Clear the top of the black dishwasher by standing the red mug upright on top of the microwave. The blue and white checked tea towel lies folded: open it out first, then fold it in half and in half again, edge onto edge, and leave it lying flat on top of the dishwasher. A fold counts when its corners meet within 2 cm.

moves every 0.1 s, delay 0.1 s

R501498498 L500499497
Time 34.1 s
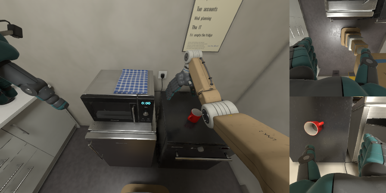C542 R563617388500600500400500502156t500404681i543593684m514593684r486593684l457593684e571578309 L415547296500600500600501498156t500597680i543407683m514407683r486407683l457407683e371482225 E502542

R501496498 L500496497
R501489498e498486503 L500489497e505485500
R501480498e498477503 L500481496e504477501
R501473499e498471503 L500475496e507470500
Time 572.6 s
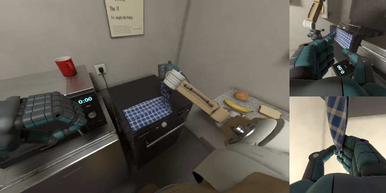C540 R533575411505529595401512502000t500488680i543507684m514507684r486507684l457507684e596593314 L438566300568551552463586465026t500527680i543476683m514476683r486476683l457476683e380598218 E469539

R470491479500486494500
R470493479500486494500
R471494479501485495500
R472496480501485495500
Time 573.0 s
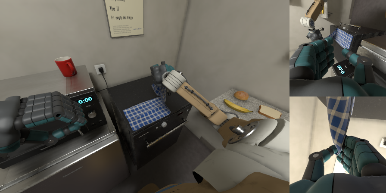C539 R520572402489529595404522482000t500488680i543507684m514507684r486507684l457507684e593596314 L438566300568551552463586465026t500527680i543476683m514476683r486476683l457476683e380598218 E469539

R474499481501484495500
R473500481502483495500
R474501481502483495500
R474502480501482495500
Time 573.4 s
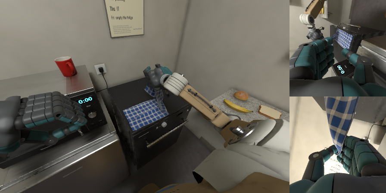C539 R508573394469528591413530461000t500488680i543507684m514507684r486507684l457507684e594597312 L438566300568551552463586465026t500527680i543476683m514476683r486476683l457476683e380598218 E469539

R476503481501482495500
R477503482501483496500
R477505482501482496500
R478507482501482495500
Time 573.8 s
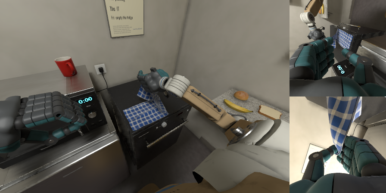C539 R497575387450530581427536442000t500488680i543507684m514507684r486507684l457507684e598595310 L438566300568551552463586465026t500527680i543476683m514476683r486476683l457476683e380598218 E469539

R479509483501482495500
R479511483500482495500
R480513485500483495500
R479514486501484494500
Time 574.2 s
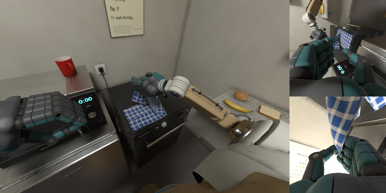C539 R487579380433533567448542426000t500488680i543507684m514507684r486507684l457507684e601594309 L438566300568551552463586465026t500527680i543476683m514476683r486476683l457476683e380598218 E469539

R479517488501485494500
R480518489501487493500
R484517492501489494500
R488513494501491495500
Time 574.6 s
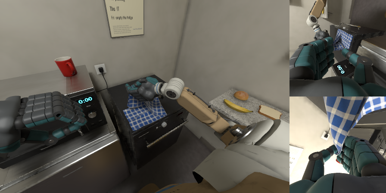C539 R479587375424538553467548419000t500488680i543507684m514507684r486507684l457507684e594601307 L438566300568551552463586465026t500527680i543476683m514476683r486476683l457476683e380598218 E469539

R494507497
hold
hold
hold
